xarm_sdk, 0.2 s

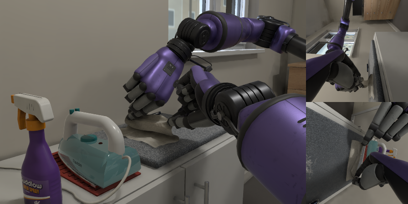R 959 -451 888, 63 -44 -64, 25 90 -37, 0, tips 26 71 218, 30 92 221, 11 78 110, -18 75 98, -39 73 89. L 831 -310 901, 58 -66 -48, 50 75 -43, 0, tips 26 -70 216, 30 -92 217, 11 -79 109, -18 -75 98, -39 -73 89. Camera 949 470 1112, -6 -98 -20, -100 7 -1
right.set_servo_cartesian([958.9, -451.1, 888.5, -150.2, 42.7, -174.4])
right.set_gripper_position(0)
right.move_thumb(25.9, 70.7, 217.7)
right.move_index(30.2, 92.5, 220.6)
right.move_middle(10.9, 78.5, 109.8)
right.move_ring(-17.9, 74.7, 97.8)
right.move_little(-38.7, 73.1, 89.0)
left.set_servo_cartesian([830.7, -310.5, 900.6, -138.6, 50.0, -179.8])
left.set_gripper_position(0)
left.move_thumb(26.2, -69.9, 216.0)
left.move_index(29.8, -92.1, 216.9)
left.move_middle(11.3, -79.0, 109.5)
left.move_ring(-17.8, -74.9, 97.9)
left.move_little(-38.5, -73.0, 89.3)

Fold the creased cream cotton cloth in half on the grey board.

right.set_servo_cartesian([962.7, -447.7, 885.6, -149.4, 41.8, -173.9])
right.set_gripper_position(1)
right.move_thumb(29.4, 100.0, 206.4)
right.move_index(34.3, 60.7, 207.6)
right.move_middle(10.9, 78.5, 109.7)
right.move_ring(-18.4, 74.6, 97.6)
right.move_little(-37.2, 72.2, 89.8)
left.set_servo_cartesian([834.9, -307.1, 897.0, -136.7, 49.2, -178.1])
left.move_thumb(29.3, -91.9, 207.7)
left.move_index(32.8, -73.2, 209.1)
left.move_middle(10.9, -78.4, 110.0)
left.move_ring(-17.9, -75.4, 97.4)
left.move_little(-37.5, -72.7, 89.6)
